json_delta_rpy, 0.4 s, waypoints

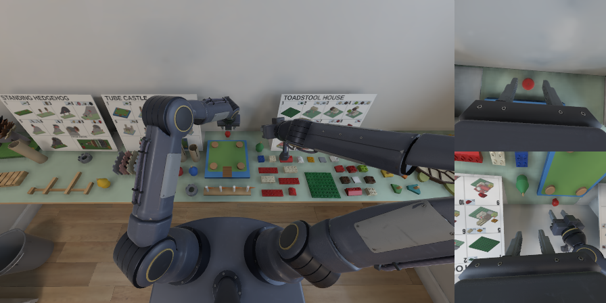R 495 -171 217, 73 16 -66, -20 98 2, 34. L 644 -8 75, 42 0 -91, 0 -100 0, 52. Base. Head 0 54. Camera 46 -1 683, 58 0 -82, 0 -100 0

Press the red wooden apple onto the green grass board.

{"right": {"position": {"x": 0.1, "y": 0.1, "z": 0.0}}, "left": {"position": {"x": 0.9, "y": 4.1, "z": -55.8}}, "base": {"forward": 0.0, "left": -0.2, "turn_left": 0.0}, "head": {"pan": -0.1, "tilt": -0.1}}
